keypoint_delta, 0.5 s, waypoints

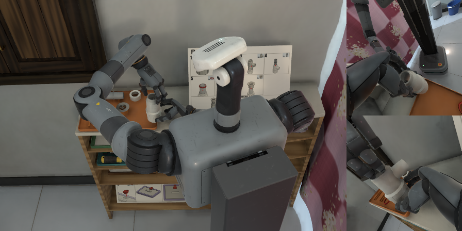R -138 1263 1115, -94 30 -14, -15 0 99, 51, tips 16 12 124, 27 80 125, 6 79 125, -14 42 57. L -149 1160 1114, -3 100 -2, -81 -2 59, 51, tips 17 -13 124, 27 -80 125, 6 -81 125, -13 -40 66. Base. Camera 1325, -4 75 66, 100 6 0

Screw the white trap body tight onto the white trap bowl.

R500500499498500515502500486t504538490i498481497m500483495r500499500 L499500499489499425511502573t500500500i500500500m500500500r500500500 B500500500
